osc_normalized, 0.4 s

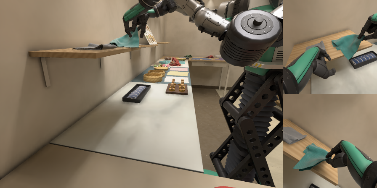R 570 -152 458, 46 8 -88, 89 -3 46, 0, tips 13 39 125, 22 50 126, 6 45 63, -10 43 56, -22 42 51. L 536 34 428, -1 -47 -88, -99 14 -6, 20, tips 15 -23 124, 15 -71 125, 7 -43 74, -10 -41 66, -21 -39 59. Base. Camera 426 741 406, 12 -94 -33, -99 -12 0

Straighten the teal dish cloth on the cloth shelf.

[-0.259, 0.042, -0.002, -0.169, 0.230, -0.137, 1.00, 0.000, 0.000, 0.000, 0.000, 0.000, 0.000, 0.000, 0.000, 0.000, 0.000, 0.000, 0.000, 0.000, 0.000, 0.000, -0.178, 0.100, -0.083, -0.089, 0.014, -0.005, 0.58, 0.000, 0.000, 0.000, 0.000, 0.000, 0.000, 0.000, 0.000, 0.000, 0.000, 0.000, 0.000, 0.000, 0.000, 0.000, 0.000, 0.000, 0.000]
